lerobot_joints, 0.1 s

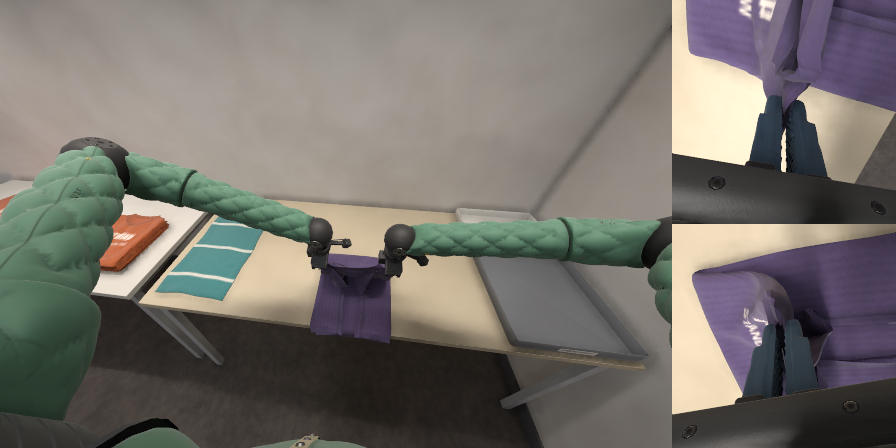R joints 81 42 -106 120 -122 73 -5, 658 -106 177, 23 0 -97, -97 -1 -23, 5. L joints 93 40 -120 121 61 -63 0, 656 125 177, 23 -1 -97, -97 0 -23, 6. Torso joints 855. Base. Camera 150 11 822, 75 10 -66, 13 -99 0
{"right_j1.pos": 81.4, "right_j2.pos": 41.5, "right_j3.pos": -106.3, "right_j4.pos": 119.7, "right_j5.pos": -121.5, "right_j6.pos": 72.6, "right_j7.pos": -4.9, "right_grip.pos": 4, "left_j1.pos": 92.6, "left_j2.pos": 40.1, "left_j3.pos": -120.0, "left_j4.pos": 120.5, "left_j5.pos": 61.0, "left_j6.pos": -63.5, "left_j7.pos": -0.4, "left_grip.pos": 5, "t1.pos": 855.3, "forward.pos": 0.0, "left.pos": 0.0, "turn_left.pos": 0.0}

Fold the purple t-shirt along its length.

{"right_j1.pos": 78.4, "right_j2.pos": 42.0, "right_j3.pos": -108.1, "right_j4.pos": 123.0, "right_j5.pos": -130.3, "right_j6.pos": 73.0, "right_j7.pos": 0.3, "right_grip.pos": 4, "left_j1.pos": 89.3, "left_j2.pos": 40.5, "left_j3.pos": -121.2, "left_j4.pos": 123.7, "left_j5.pos": 51.3, "left_j6.pos": -64.6, "left_j7.pos": 6.0, "left_grip.pos": 6, "t1.pos": 855.3, "forward.pos": 0.0, "left.pos": -0.1, "turn_left.pos": 0.0}
